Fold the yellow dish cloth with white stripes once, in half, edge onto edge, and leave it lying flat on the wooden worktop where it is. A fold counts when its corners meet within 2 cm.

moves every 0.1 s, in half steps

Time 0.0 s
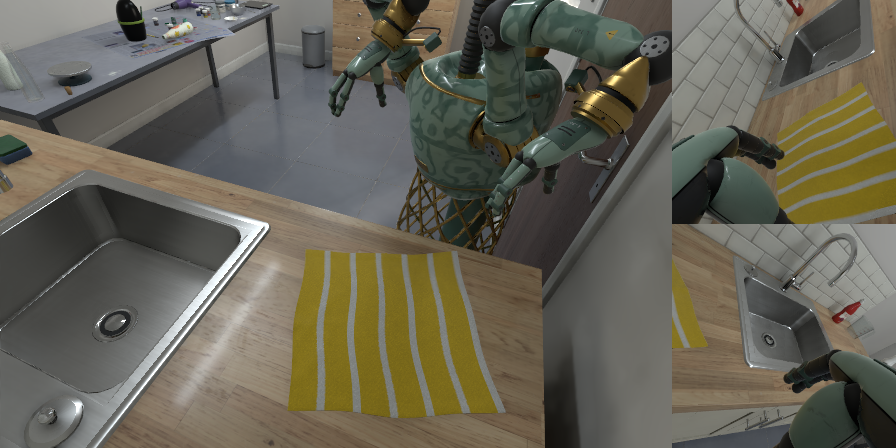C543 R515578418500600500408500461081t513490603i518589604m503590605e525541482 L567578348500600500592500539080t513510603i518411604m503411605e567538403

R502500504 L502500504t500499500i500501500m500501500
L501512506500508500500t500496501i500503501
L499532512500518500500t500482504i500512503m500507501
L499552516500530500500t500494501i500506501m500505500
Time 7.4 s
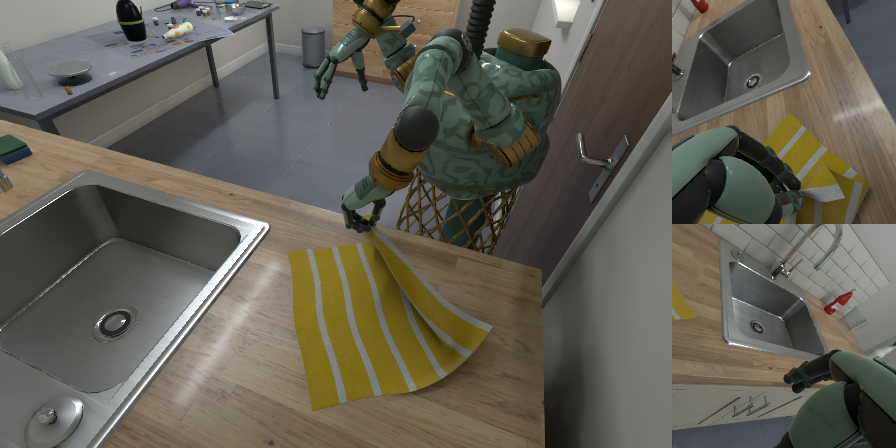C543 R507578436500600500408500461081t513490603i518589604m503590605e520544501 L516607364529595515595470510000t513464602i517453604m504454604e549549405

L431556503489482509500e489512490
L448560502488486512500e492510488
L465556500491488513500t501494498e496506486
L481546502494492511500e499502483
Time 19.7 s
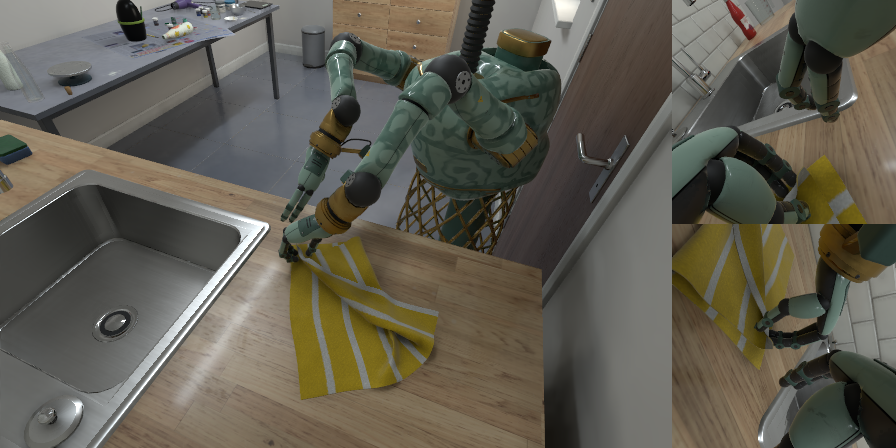C543 R485616394459590515468501405081t513489603i519585606m504592604e509565465 L487629367497599517598500521015t513474604i518447605m503446605e546555392

R509448573494520492500m499497501 L478498501t500506500i500494500m500495500
R509452573494520492500 L476496500t500503500i500497500
R512454574494520492500 L483484501t500504500i500496500m500495500
R515454577494520492500 L492468501
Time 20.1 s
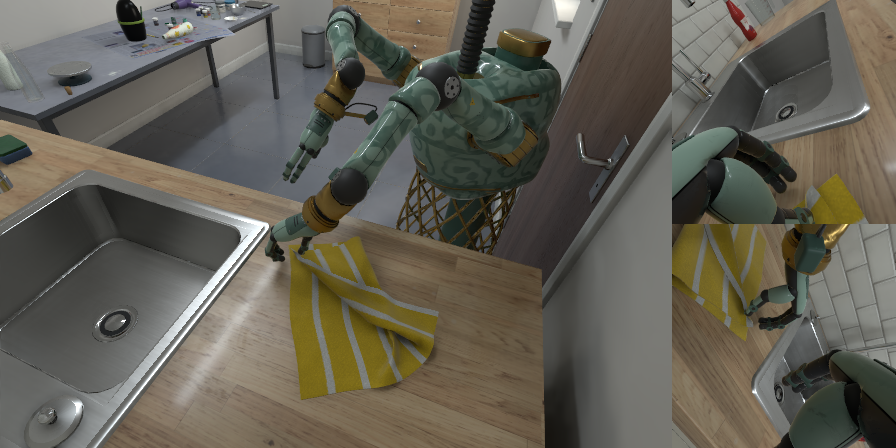C543 R487606410466593515455498411081t513489603i518586605m503590605e508556480 L482627366497599517598499521026t513480604i518441605m503441605e544558393

R518454578494520492500 L502454495i500498500m500498500
R517458576494518492500 L511446486
R515464568495516494500 L532444470497494499500
R513470558495516494500 L555444453495488498500
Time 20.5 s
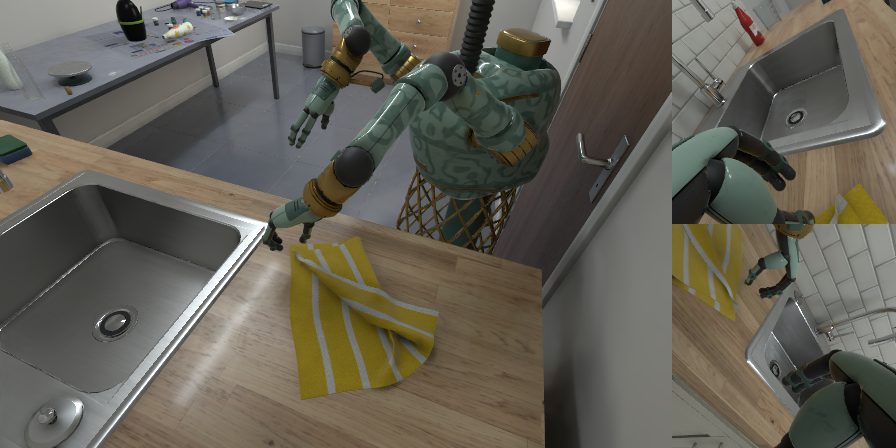C543 R490596426473595514443496418081t513489603i518586605m503590605e510551495 L485615362497599516597499523029t513482604i518440605m503439605e546554395

R511478543498512495500 L573454447495484498500
R507486530498508496500 L583468447495482498500e539468493
R505492515 L590478451494480496500e539470493
L592484452491478495500
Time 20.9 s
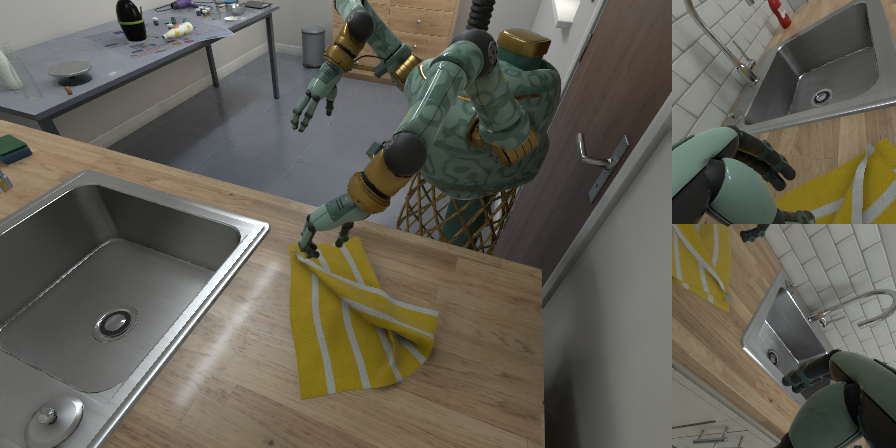C543 R491593433477596513438496422081t513489603i518586605m503590605e512550501 L502607350496599511593499536029t513482604i518440605m503439605e556545394

L596490454491480495500
L597494458493480494500
L597498462493478494500
L597502467491478495500
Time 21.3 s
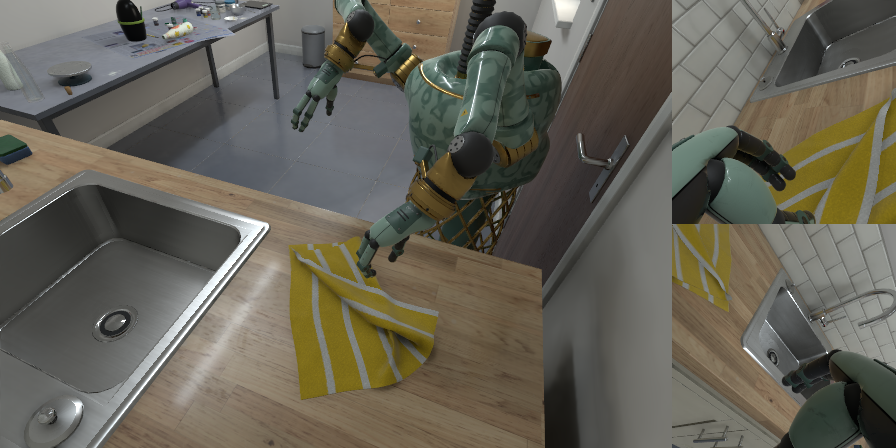C543 R491593433477596514438496422081t513489603i518586605m503590605e512550501 L523605340498600505586499551029t513482604i518440605m503439605e564540394

L588504476494482496500
L576506483494486496500
L559506489494488496500e498500505
L540506495496492495500e484504507
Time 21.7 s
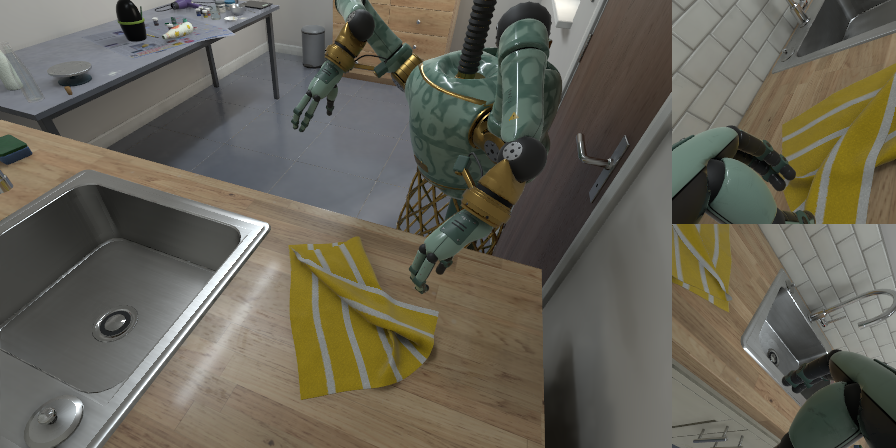C543 R492593432477596514438496422081t513489603i518586605m503590605e512550501 L540606335498600501580501561029t513482604i518440605m503439605e570538395

L520504500498496496500e486504504
hold
hold
hold
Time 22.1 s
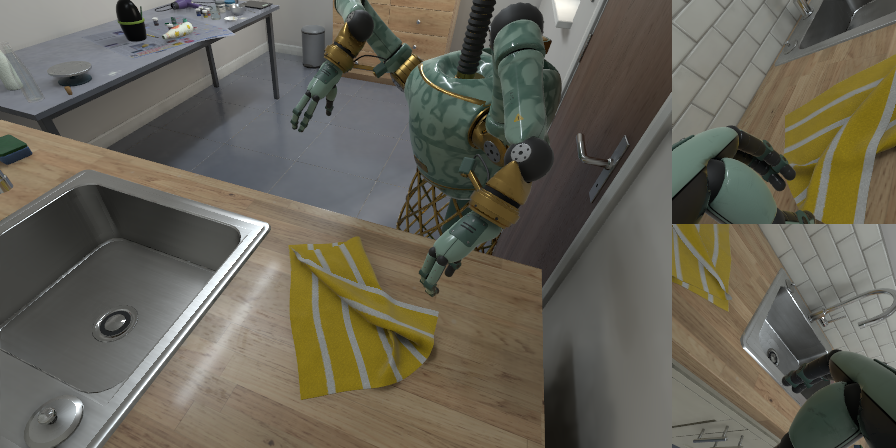C543 R491593433477596514438496422081t513489603i518586605m503590605e512550501 L542607335500600500578500562029t513482604i518440605m503439605e569538395

hold
R502500504
R502500505 L502498504
hold
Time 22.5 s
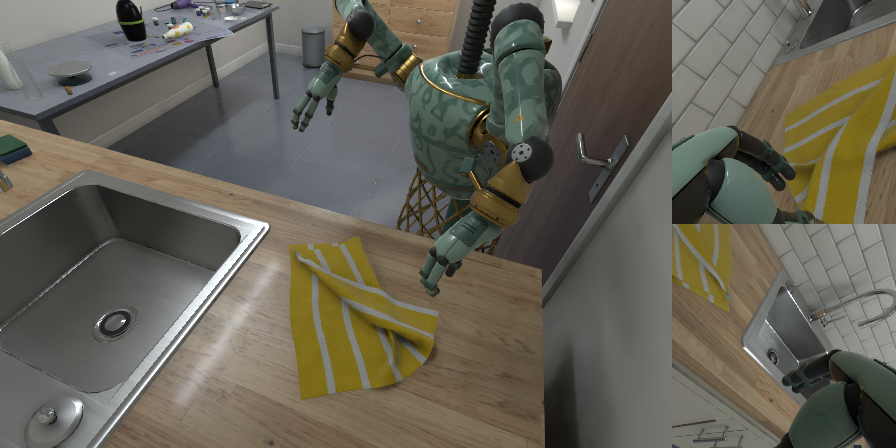C543 R492593433477596514438496422081t513489603i518586605m503590605e512550501 L543607335500600500578500562029t513482604i518440605m503439605e569538395

R501500506
hold
hold
hold
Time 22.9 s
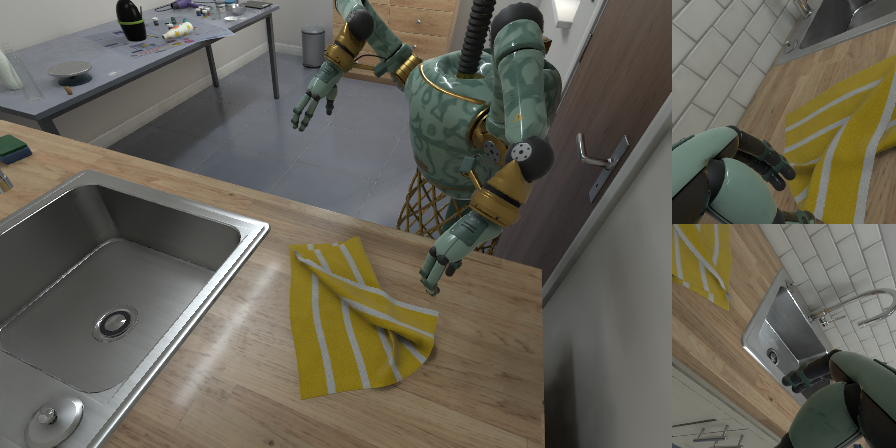C543 R491593433477596514438496422081t513489603i518586605m503590605e512551502 L543607335500600500578500562029t513482604i518440605m503439605e569538395

L499512507500492500500e481506502
L493528510500486500500e468512506
L489540514500480500500e469514505
L489550514500474500500e474514501
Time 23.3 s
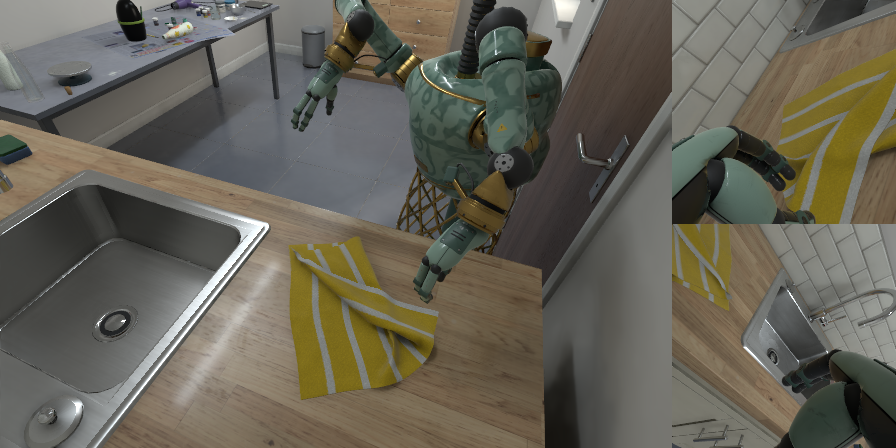C543 R491593433477596514438496422081t513489603i518586605m503590605e512551502 L541614337500600500570500571029t513482604i518440605m503439605e564540397

L491554513498472501500e474514496
L494554511498472501500e470518492
L498556510500472500500e458528495
L499554507500476500500e452534496
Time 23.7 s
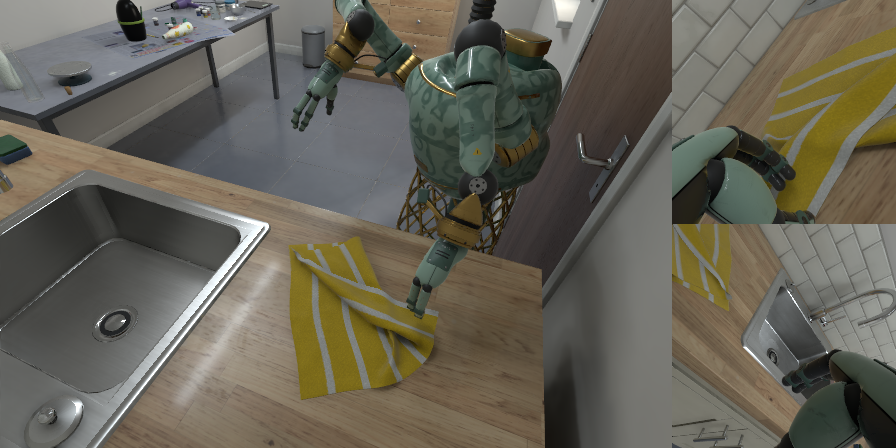C543 R492593433477596514438496422081t513489603i518586605m503590605e512550502 L539626339500600500553500585029t513482604i518440605m503439605e557544396

L499538503500486500500
L501522502
L501510502
hold
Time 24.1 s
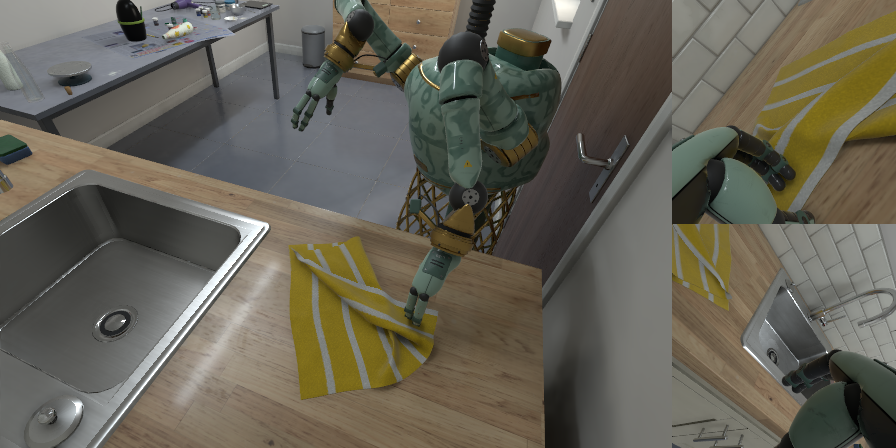C543 R491593433477596514438496422081t513489603i518586605m503590605e512550502 L539630339500600500549500587029t513482604i518440605m503440605e552548395

R503500501
hold
Lt500497500i500503500m500503500
L500502500t500496500i500501500m500501500
L499502498t501492499i500504500m500502500
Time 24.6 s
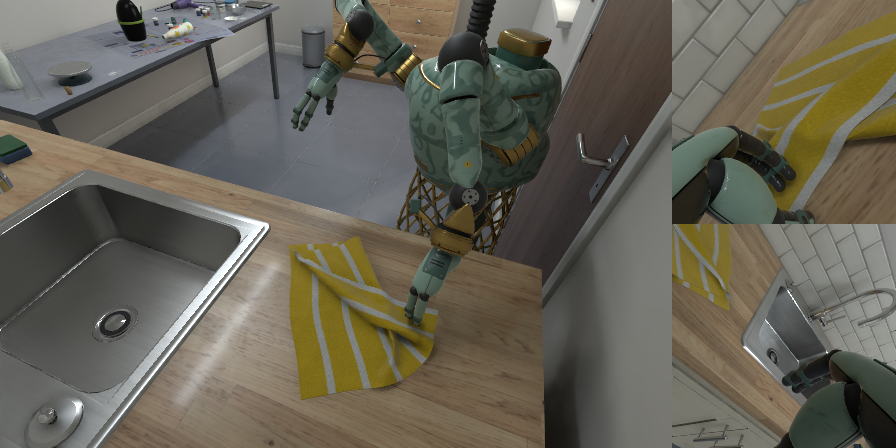C543 R491593433477596514438496422081t513489603i518586605m503590605e512550502 L539630339500600500550500587027t513480604i518441605m503441605e552548395

L498502496t501488497i500507498m500503499
L498502495t501491498i500505499
L499502494t500491498i500506499m500504499
L499500494t500494499i500504500
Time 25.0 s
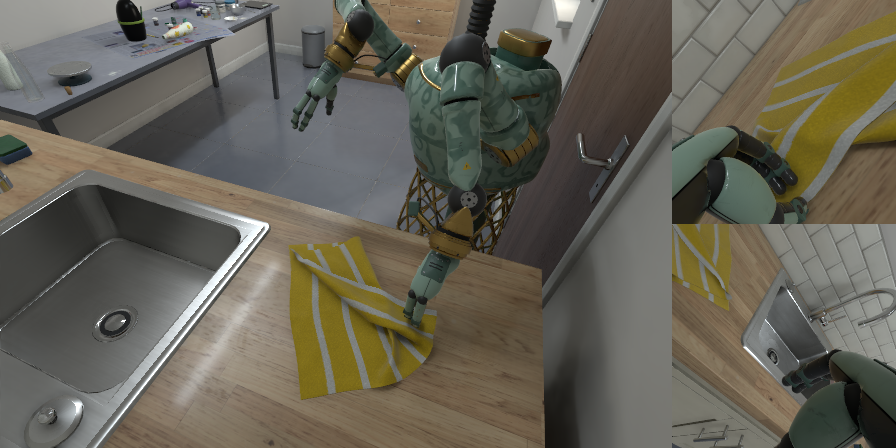C543 R491593433477596514438496422081t513489603i518586605m503590605e512550502 L538631337500600500550500587011t514470602i518447604m503445604e552548394

L498500496t500495499i500503500m500502500
L498500496t500496499i500503499m500502500
L498500496t500496499i500503499m500503500
L498500496m500503500
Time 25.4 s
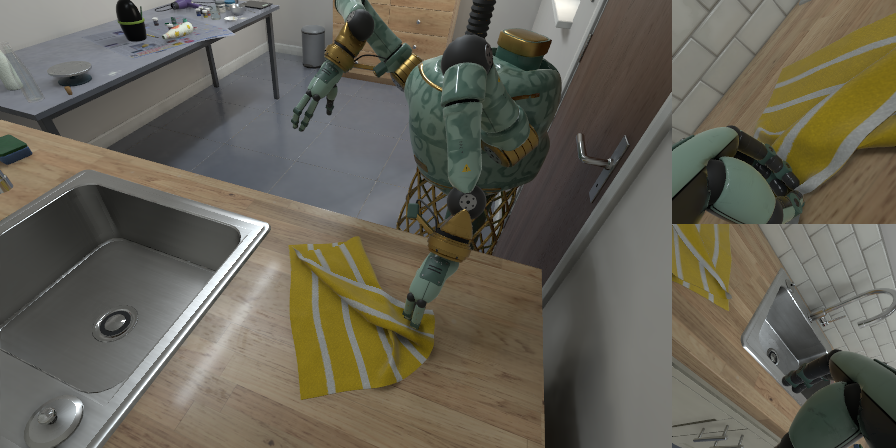C543 R491593433477596514438496422081t513489603i518586605m503590605e512550502 L537631336501600500550500587002t514465601i518451603m503448604e553548393

Li500502500
Lt500497499i500502500m500502500
Li500503500
Lt500496499m500502500
L501498502i499504499
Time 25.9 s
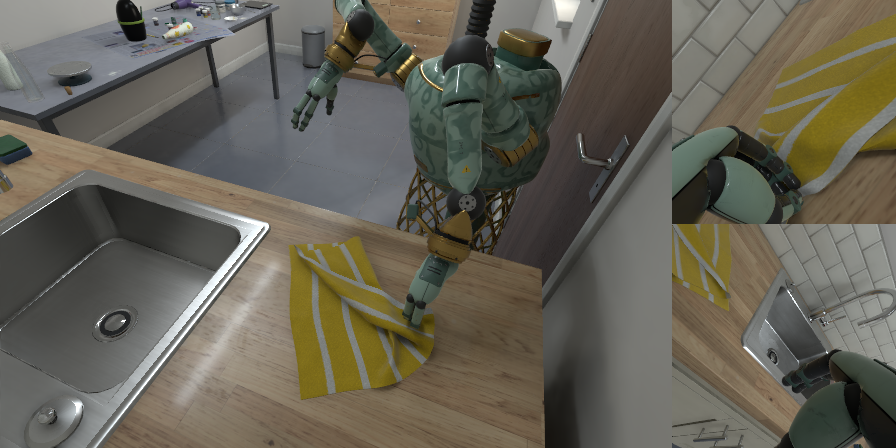C543 R492593433477596514438496422081t513489603i518586605m503590605e512550502 L537631336500600500550500587000t514464601i518452604m503451604e553548392

L500484500498502501500m500502500
L499470498497504503500t500496499
L492458497494508505500t501495499i500505499
L484452494491510504500m500501500
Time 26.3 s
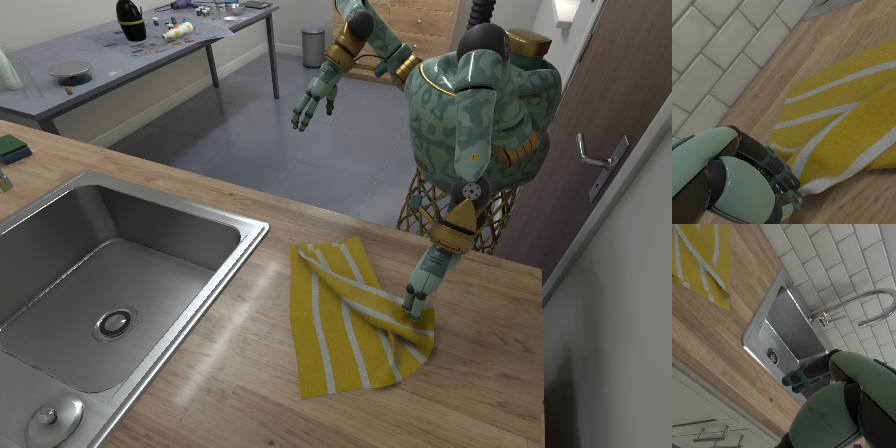C543 R492593433477596514438496422081t513489603i518586605m503590605e512550502 L535623334498600497553504584000t513463602i517452604m503452604e558544393

L489468496m500502500
Lt501494498i500506498
hold
L501502502i500506498m500502500
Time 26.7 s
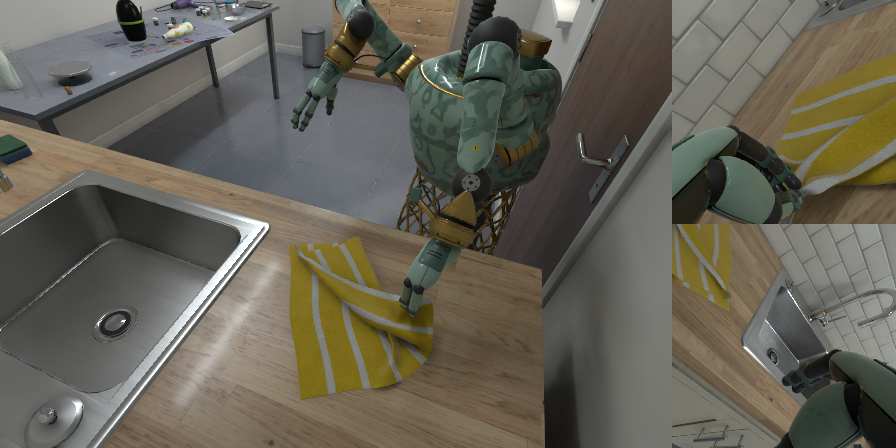C543 R491593433477596514438496422081t513489603i518586605m503590605e512550502 L534621333497600495555505584000t513463602i518452604m503453604e561542393

Lt501493498
Li499506498
L499496503498502501500i499507498m500502499
L488484497495506504500t501493497
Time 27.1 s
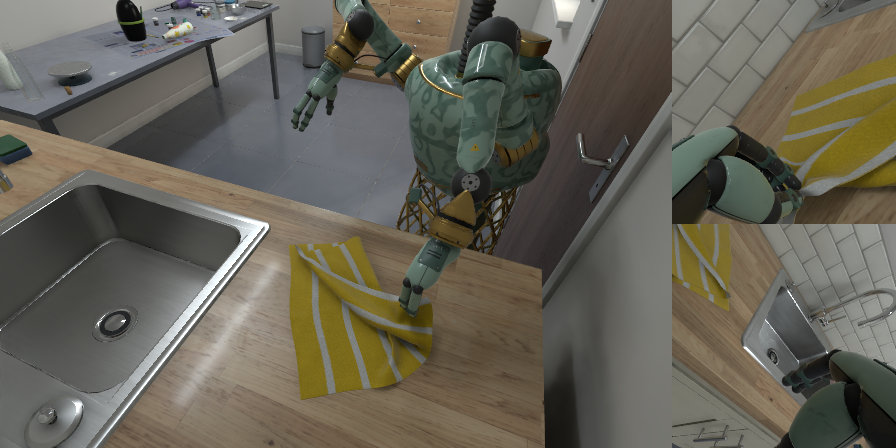C543 R492593433477596514438496422081t513489603i518586605m503590605e512550502 L533620333497600494556506583000t513463603i518453605m503454604e561542393

L470470487492510506500t501492497m500503499
L449464475486516508500i500507497
L431464465483522510500
L420478459481524511500e468532473
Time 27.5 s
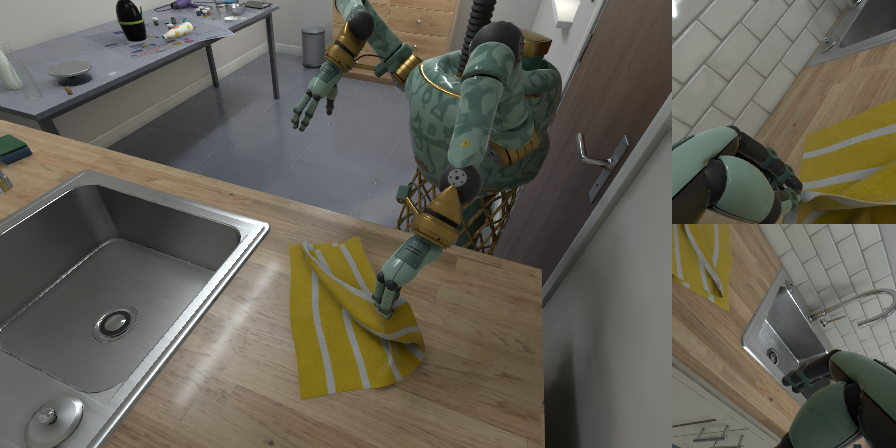C543 R492593433477596514438496422081t513489603i518586605m503590605e512550502 L521613326489598485566518573000t513461602i518455604m503455604e561543390

L415494457479526512500i499506498e456544467
L417512458479526512500e452556462
L425526461479524512500
L439538468481522511500t500504503i500501501m500501502
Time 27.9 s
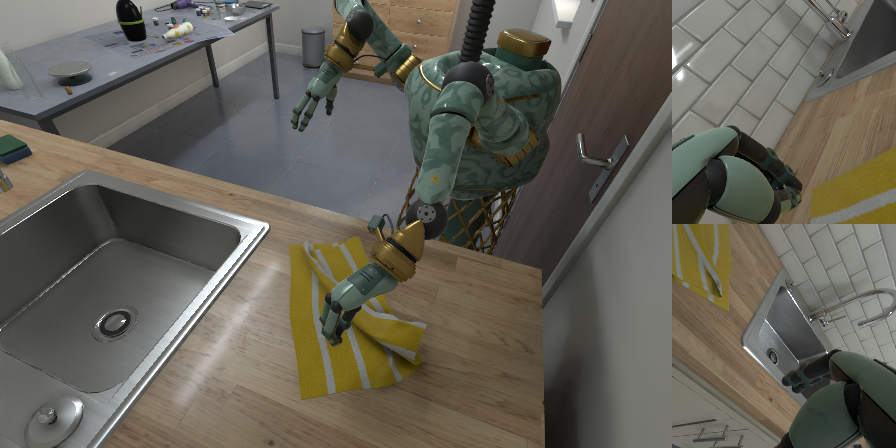C543 R491593433477596514438496422081t513489603i518586605m503590605e512550502 L502617316478594474576533556000t513461602i518454605m503456604e552554383

L455544479485518511500t500503503i500503501m500502502
L473540488488512508500t500502502m500502501
L487532495492508506500t501498499i500504499m500502499
L496518500t501493498i500506498m500503499
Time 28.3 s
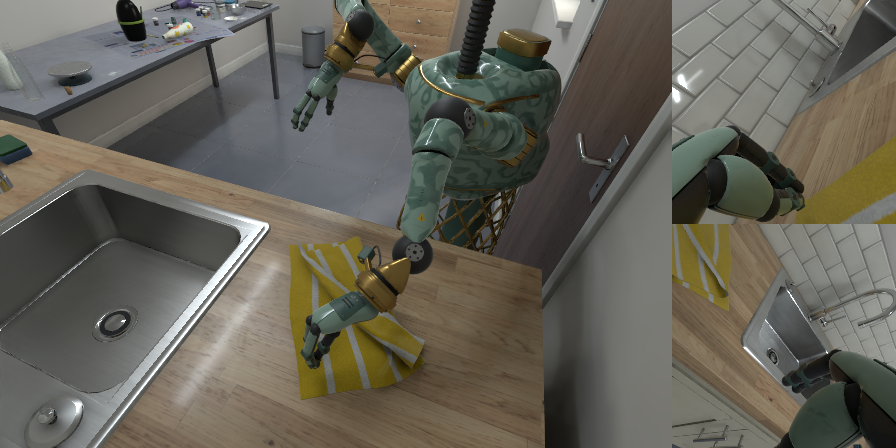C543 R491593433477596514438496422081t513489603i518586605m503590605e512550502 L496625313471591470579540547000t512464604i518456606m503458605e547565378

Lt501496498i500504498m500502499
Lt501495499
Lt501496499
L502498504
L504482505503500497500t501498499i499502499m500500499
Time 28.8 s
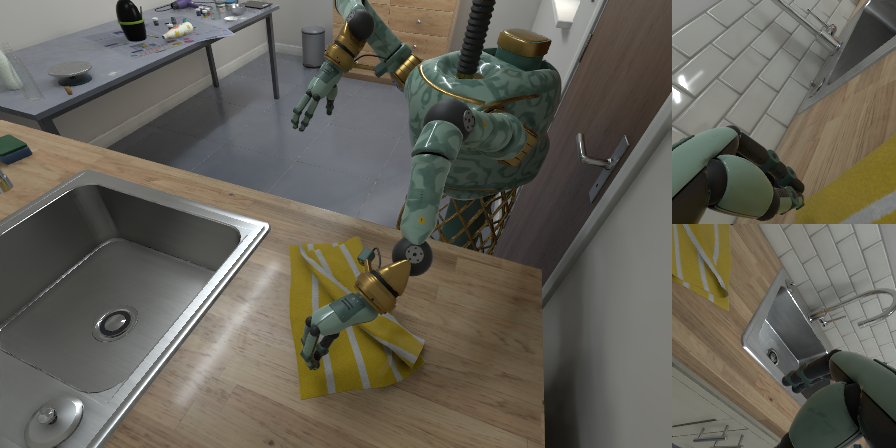C543 R491593433477596514438496422081t513489603i518586605m503590605e512550502 L496625313472591470579540547000t513463604i518456605m503458605e547566378

L509462505507500492500t500500499i499501500m500499500
L526444508513498490500t500511500i500492500m500490500
L545436512516498486500t500506500i500496500m500496500
L564446515517498484500t500511500i500491499m500490500
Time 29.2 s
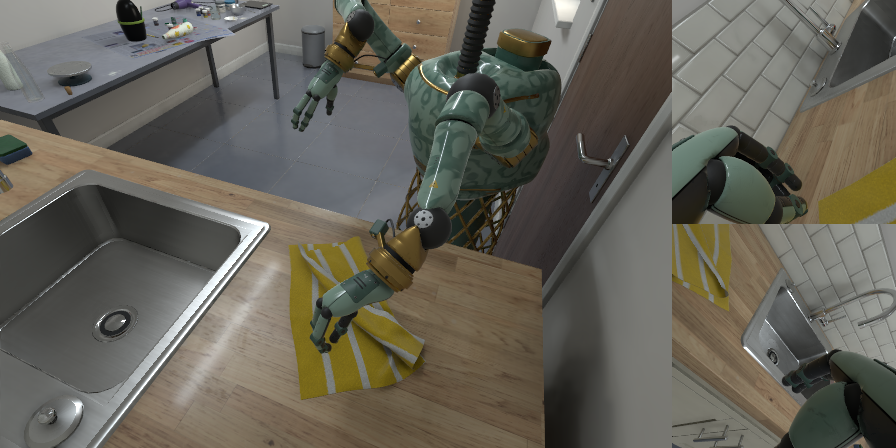C543 R492593433477596514438496422081t513489603i518586605m503590605e512550502 L503612314480596479581528551005t512470604i518451605m503452605e554556378

L578462517518498481500t500503500i500497500m500497500
L582474520518500481500t500509500i500491500m500490500
L582482522519500483500t500509500i500491500m500490500
L577490520517498484500
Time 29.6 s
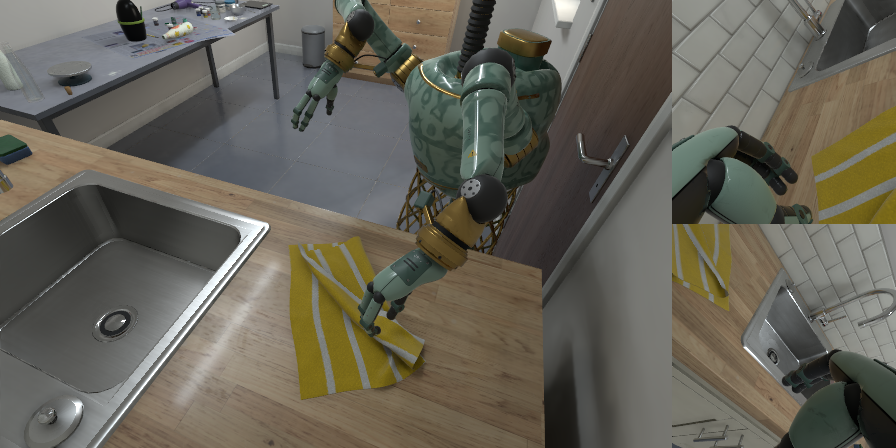C543 R492593433477596514438496422081t513489603i518586605m503590605e512550502 L521607318492599492583511554024t512479604i518442605m503442605e558549382

L567494516513498485500
L552498514510500489500
L538500511509500491500
L521500508
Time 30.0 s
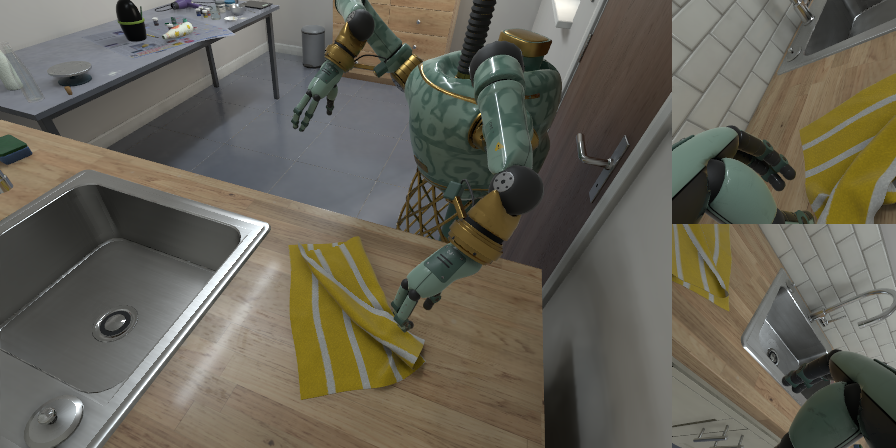C543 R492593433477596514438496422081t513489603i518586605m503590605e512551502 L532607321500600500583500555029t512482604i518439605m503439605e560547383

hold
hold
L509508511501494497500
L518520520501486497500
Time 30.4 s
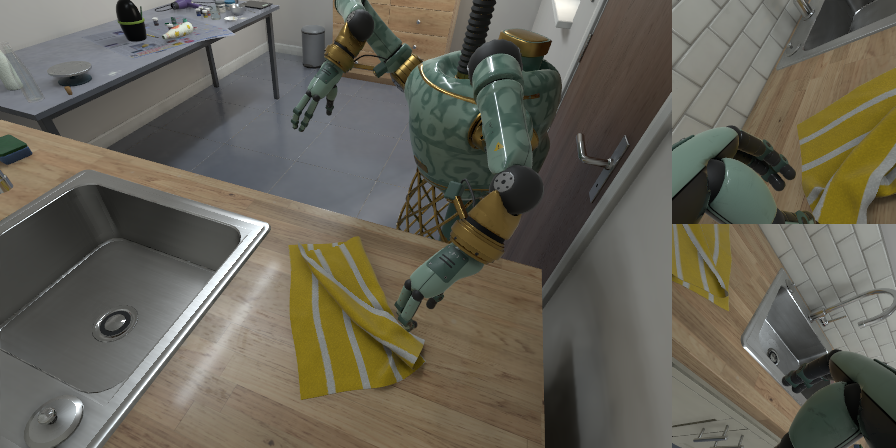C543 R491593433477596514438496422081t513489603i518586605m503590605e512551502 L533608322501600500581499558030t512482604i518439605m503439605e560547384

L525532526503478497500
L526542528505474496500
L525548526505472496500
L521554521505472496500
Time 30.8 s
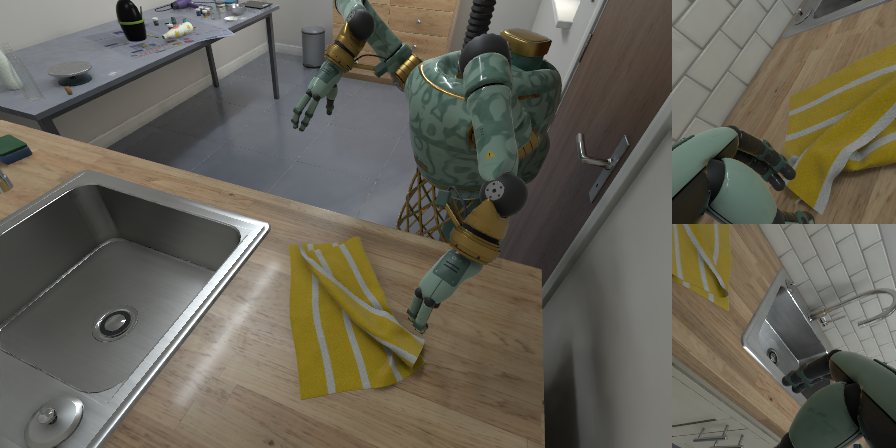C543 R492593433477596514438496422081t513489603i518586605m503590605e512551502 L539618327503600504568495573030t512482604i518439605m503439605e558546388

L513558514505472496500
L509556509503474497500
L505544506501484497500
L502530505e499510483
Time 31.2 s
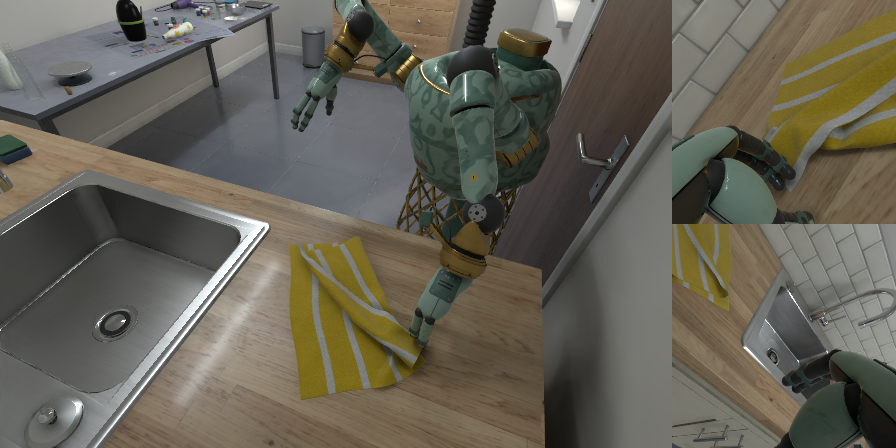C543 R491593433477596514438496422081t513489603i518586605m503590605e512551502 L540629329505600506555492583030t512482604i518439605m503439605e554550387

L505514506e503502488
L507502510e501500497
L510502517e502498504
L515502524
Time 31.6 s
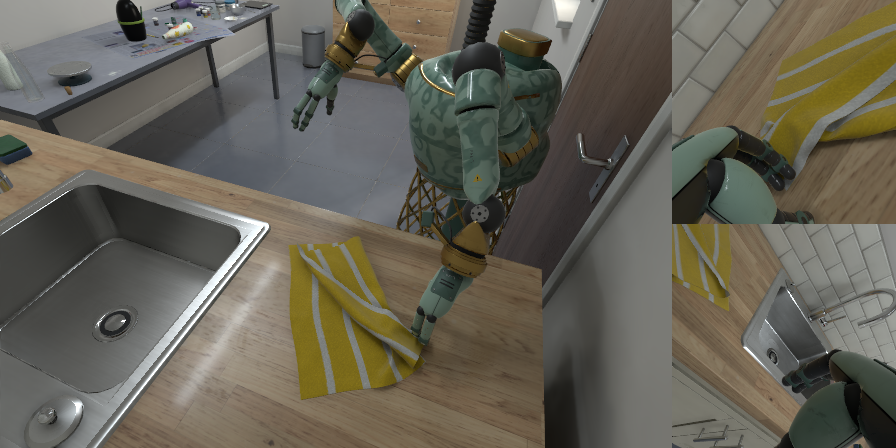C543 R492593433477596514438496422081t513489603i518586605m503590605e512550502 L542630331505600506555492583030t512482604i518439605m503439605e555549386

L519502527
L520502528i500500501m501500501
L520502528
L517502527
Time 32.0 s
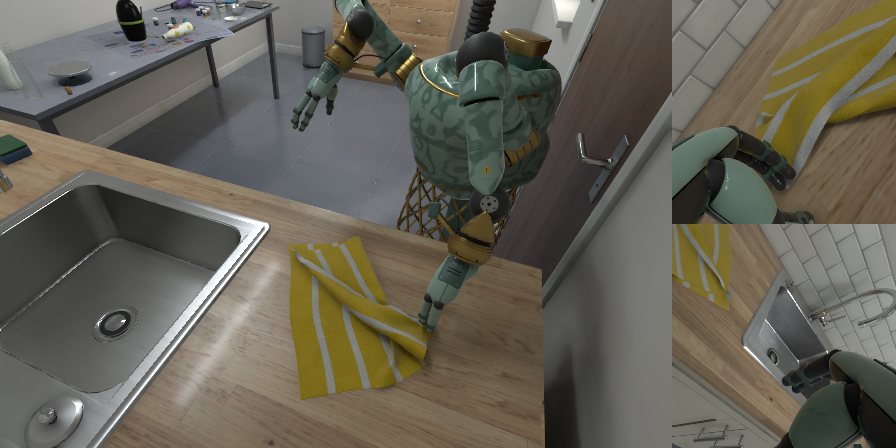C543 R492593433477596514438496422081t513489603i518586605m503590605e512550502 L545630337504600506555493583030t512482604i518439606m504439606e557546389

L514504522
L512502517
L507492510
L503480503t500504500i500497499m500496499
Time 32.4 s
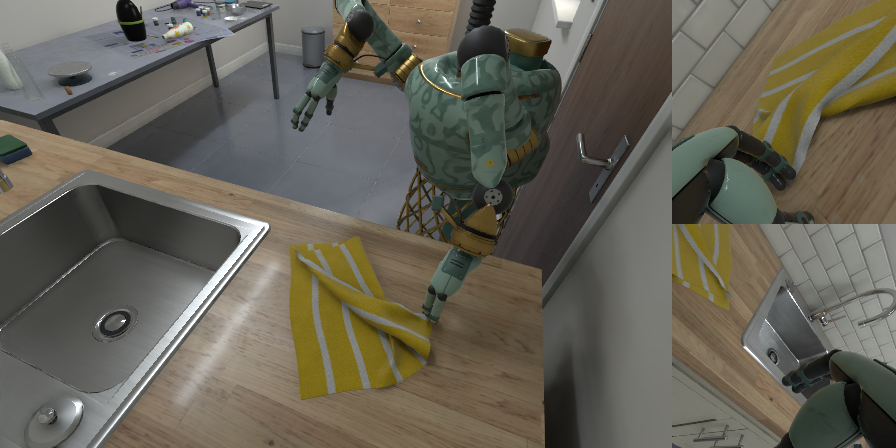C543 R491593433477596514438496422081t513489603i518586605m503590605e512551502 L547629339505600506556492583030t512482604i518439606m504439606e558545392

L503472501499500503500
L498466501497498503500
L486460498495496502500t501503500i500497500m500498500
L473458495495496502500
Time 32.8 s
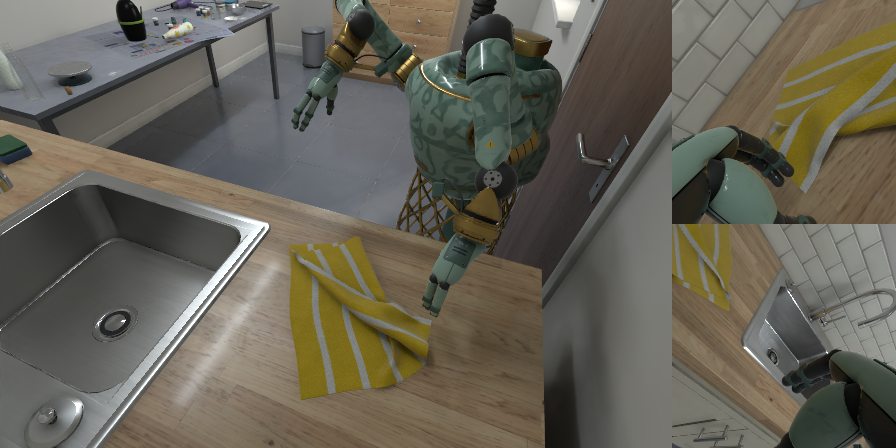C543 R492593433477596514438496422081t513489603i518586605m503590605e512550502 L544620338503600504554496584038t512486604i518435605m504435605e560542396

L465468492495496504500
L465480490495496504500
L472490491495498502500
L481496493496498502500
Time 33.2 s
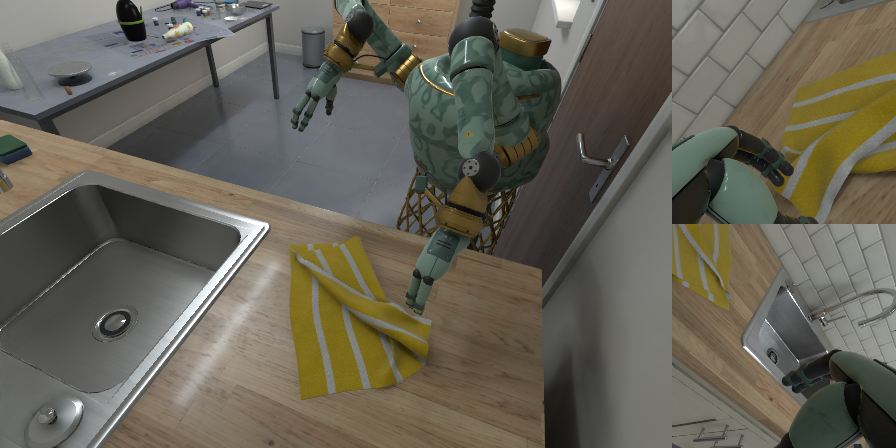C543 R491593433477596514438496422081t513489603i518586605m503590605e512550502 L537617336501600500552499585039t513487604i518434605m504435605e556544400

L493498499
hold
hold
L501500502
hold
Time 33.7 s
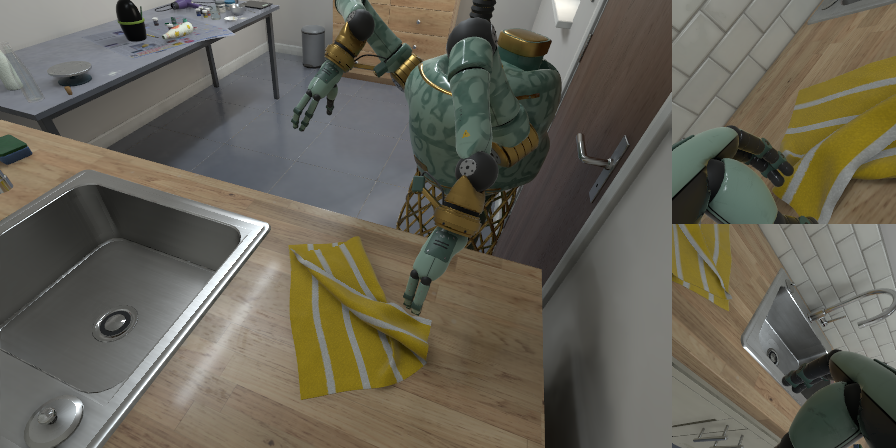C543 R492593433477596514438496422081t513489603i518586605m503590605e512550502 L536616335500600500552500586039t513487604i518434605m504435605e555544400

L502510499500496500500
L502520495500492500500
L502532495500488500500
L502540495498486501500
